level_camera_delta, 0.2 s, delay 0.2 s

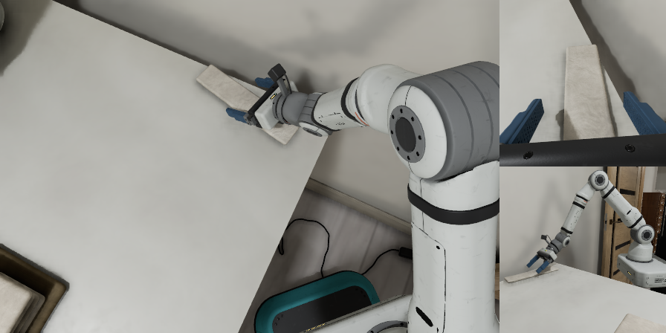R -1 768 464, -64 57 52, 63 1 77, 97. Camera 807, 1 94 35, 100 -1 0

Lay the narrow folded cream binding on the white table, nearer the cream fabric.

R501510503
